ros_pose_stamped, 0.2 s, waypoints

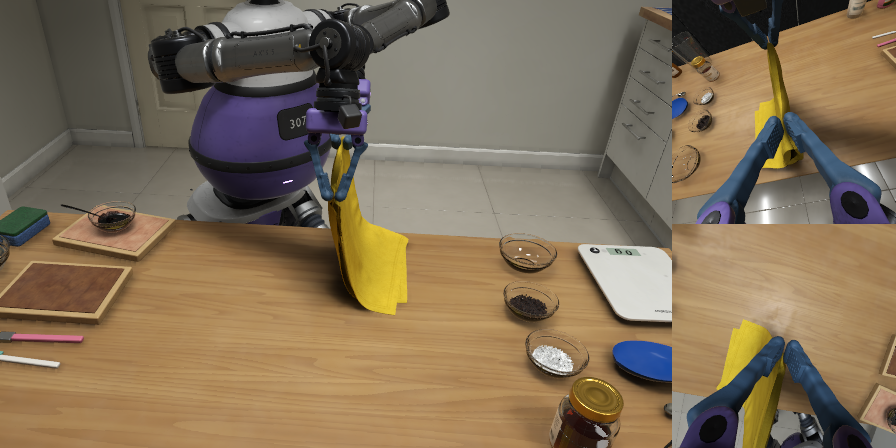R 695 -331 970, 24 -24 -94, -70 -71 0, 2. L 559 -196 972, 56 -58 -59, -72 -69 0, 3. Camera 1231 -802 1356, -64 56 -53, 65 76 2
right_pose: {position: {x: 0.6945, y: -0.3312, z: 0.9695}, orientation: {x: 0.911, y: -0.375, z: 0.159, w: 0.064}}
right_gripper: {position: 0.0021}
left_pose: {position: {x: 0.5592, y: -0.1958, z: 0.9720}, orientation: {x: 0.819, y: -0.350, z: 0.419, w: 0.176}}
left_gripper: {position: 0.0029}

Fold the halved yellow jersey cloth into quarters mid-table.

right_pose: {position: {x: 0.6731, y: -0.3539, z: 0.9416}, orientation: {x: 0.913, y: -0.376, z: 0.146, w: 0.061}}
right_gripper: {position: 0.0046}
left_pose: {position: {x: 0.5377, y: -0.2182, z: 0.9440}, orientation: {x: 0.814, y: -0.360, z: 0.417, w: 0.182}}
left_gripper: {position: 0.0054}
